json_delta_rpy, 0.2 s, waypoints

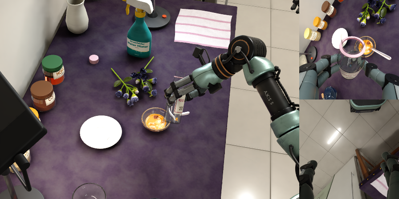R 544 -237 173, 0 0 -100, 0 100 0, 126, tips 0 -75 146, 12 74 147, -12 74 147. L 437 409 165, 39 51 -77, 0 -83 -55, 37, tips 0 30 145, 12 -24 146, -12 -25 147. Camera -157 951 1037, 53 -41 -74, -57 -82 4

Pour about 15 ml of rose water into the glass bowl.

{"right": {"position": {"x": -0.2, "y": 0.0, "z": 0.0}}, "left": {"position": {"x": -5.2, "y": 26.1, "z": -25.6}, "rotation": {"roll": 6.7, "pitch": 7.1, "yaw": 2.5}, "grip": 0.18, "thumb": {"thumb_x": 0.0, "thumb_y": -27.1, "thumb_z": -9.8}, "index": {"index_x": 0.0, "index_y": 19.6, "index_z": -6.9}, "middle": {"middle_x": 0.0, "middle_y": 21.8, "middle_z": -7.0}}}
